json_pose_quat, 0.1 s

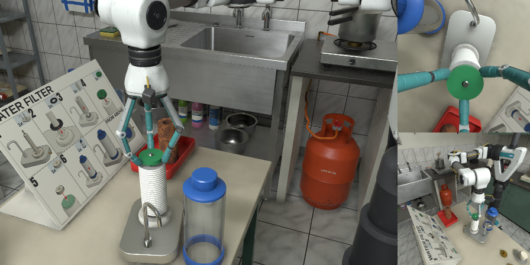R 508 94 197, 0 0 -100, 100 -6 0, 45, tips 0 -27 199, 27 15 199, -24 15 199. Camera 229 685 618, 25 -83 -49, -96 -29 0
{"arm": {"position": [0.508, 0.094, 0.197], "rotation": [0.000, 0.729, 0.684, 0.000], "gripper": 0.045, "thumb": [0.000, -0.027, 0.199], "index": [0.027, 0.015, 0.199], "middle": [-0.024, 0.015, 0.199]}}

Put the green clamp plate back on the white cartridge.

{"arm": {"position": [0.509, 0.096, 0.195], "gripper": 0.030, "thumb": [0.000, -0.018, 0.197], "index": [0.012, 0.007, 0.196], "middle": [-0.010, 0.006, 0.194]}}
